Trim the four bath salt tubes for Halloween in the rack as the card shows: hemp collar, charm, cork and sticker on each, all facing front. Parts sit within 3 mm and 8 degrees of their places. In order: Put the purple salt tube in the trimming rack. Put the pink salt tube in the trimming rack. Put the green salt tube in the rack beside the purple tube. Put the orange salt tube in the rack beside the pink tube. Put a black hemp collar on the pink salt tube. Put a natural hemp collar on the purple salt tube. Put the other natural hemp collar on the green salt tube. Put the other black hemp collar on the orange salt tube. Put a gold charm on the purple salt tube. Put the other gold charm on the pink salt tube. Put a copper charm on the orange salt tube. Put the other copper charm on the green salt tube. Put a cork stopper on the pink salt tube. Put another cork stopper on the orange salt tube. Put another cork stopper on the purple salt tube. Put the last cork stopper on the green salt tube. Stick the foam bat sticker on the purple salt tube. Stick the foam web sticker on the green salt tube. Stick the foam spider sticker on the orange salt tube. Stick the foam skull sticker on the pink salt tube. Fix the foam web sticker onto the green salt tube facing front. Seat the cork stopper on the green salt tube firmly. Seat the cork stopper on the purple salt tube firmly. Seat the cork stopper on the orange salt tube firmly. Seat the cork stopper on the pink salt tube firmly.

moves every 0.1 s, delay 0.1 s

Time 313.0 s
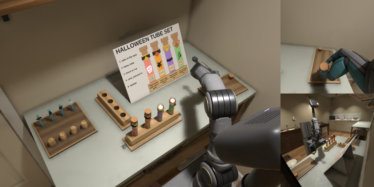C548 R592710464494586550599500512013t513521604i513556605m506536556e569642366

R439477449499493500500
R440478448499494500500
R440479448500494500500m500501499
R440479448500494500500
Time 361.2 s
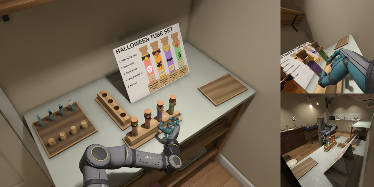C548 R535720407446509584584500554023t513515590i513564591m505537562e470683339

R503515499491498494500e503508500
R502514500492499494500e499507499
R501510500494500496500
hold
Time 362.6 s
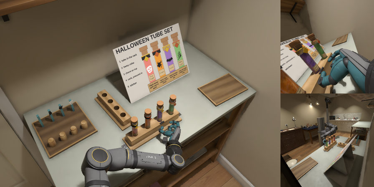C548 R537726406444524579582500558022t513515590i513564591m505536563e471687339

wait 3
Rm500500502
hold
hold
Rm500500502
hold
hold
Rm500501502
hold
hold
Rt501504500i501499501m500499500
Rm500501502
hold
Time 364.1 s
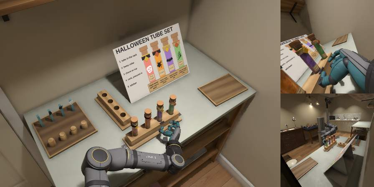C548 R537726406444524579582500558022t513516590i514564591m505536568e471687339

Rt501504500i501499501m500501502
Rm500501502
Rt501504500
Rt500504500i501499501m500501502
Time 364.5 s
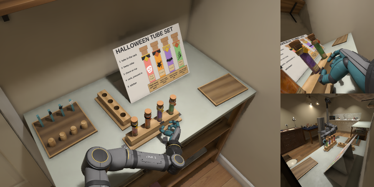C548 R537726406444524579582500558017t515520590i515563593m505537570e471687339

Rt500504500
Rt500504500m500501502
Rt500504500i501499501
Rm500501502
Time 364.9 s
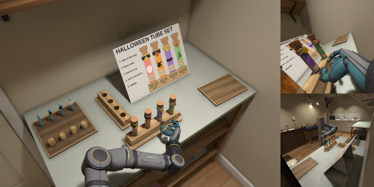C548 R537726406444524579582500558013t515525590i516562594m505538572e471687339

Rt500503500
Ri501499501m500501502
Rt500502501
Rt500501501
Rt500498504i500503504
Rt499487511i498512509m500499496
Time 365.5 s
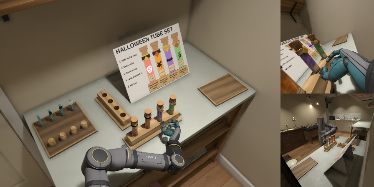C548 R537726406444524579582500558009t515529591i517561595m505540575e471687339

Rt499474513i496522509m500497494
Rt499468509i496523504m500497492
Rt499472503i497514501m500498494
Rt499483499i499508499m500498494
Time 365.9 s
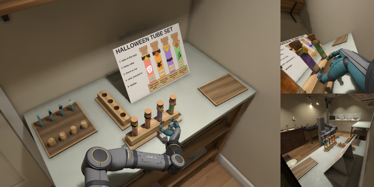C548 R537726406444524579582500558040t514507605i514581605m505537570e471687339

Rt499491498m500500495
Rt499497499
R500500500t500503501i500498501
R500502498t500510501i500492501
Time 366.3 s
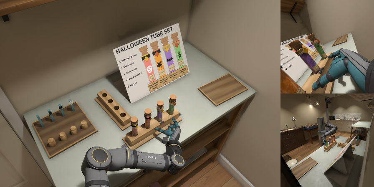C548 R537726406444524579582500558060t513490604i513589604m505536564e471687339

R499505496t500515501i500489501
R499508496i500489500
R498509498t500510499i500488500
R499509500t500511499i500487500
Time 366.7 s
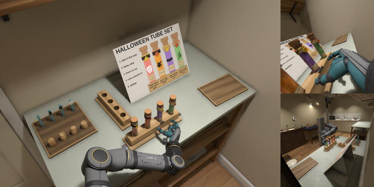C548 R537728405444524579582500558042t513503605i513578605m505537563e471688339

R499509501t500514500i500486500
R499507501t500513500i500487500
R498504502t500509500i500488500
R497501503t500508500i500489500
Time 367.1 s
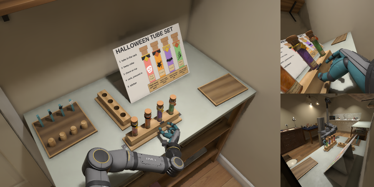C548 R536730405444524579582500558024t513514604i513565605m505537563e472689339

R497499504t500508500i501489500
Rt500509500i500495500
Rt499503500i500495500
Rt500503500
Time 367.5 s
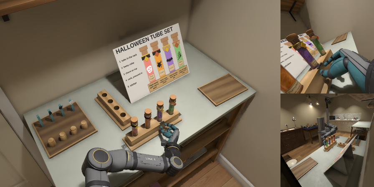C548 R536731406444524579582500558006t513526604i513551605m505537563e471688338

Rt500500499i500498500
Rt501504499i501496499m500500498
Rt500501500i500499500m500499500
Rt500503500i500496499m500500499
Rm500500498
Rt500499500i500501500m500500501
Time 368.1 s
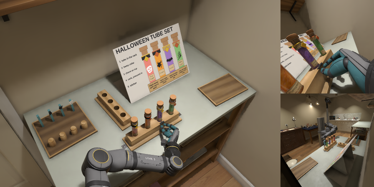C548 R535731406444524579582500558000t513529604i514547605m505536562e471688338

Rt500500501i500503501m500500501
hold
R500499502
R500499503t500501500
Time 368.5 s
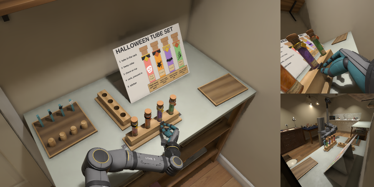C548 R535731406444524579582500558000t513530605i514548606m505536562e471688338

hold
R499499502
R499498501i499501500
R500500501
R499500501
Ri500502500
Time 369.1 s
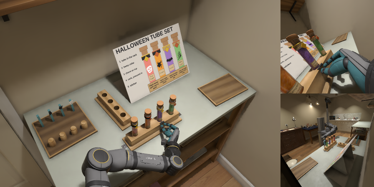C548 R536730406444524579582500558000t512530605i513547605m505537562e472688339

hold
Rt500501499
Ri499501500
Rt500502499i499501500
R499500500t500504500i500496500
R499501499t500503501
R499501498
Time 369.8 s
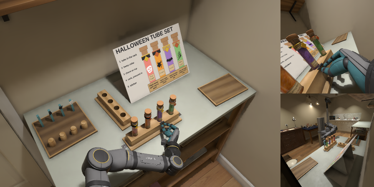C548 R536730406444524579582500558000t513533604i513548605m505537562e472688339

R498500498t500504500i501495499
Rt500503499m500500499
Rm500500498
R499498500t500503499
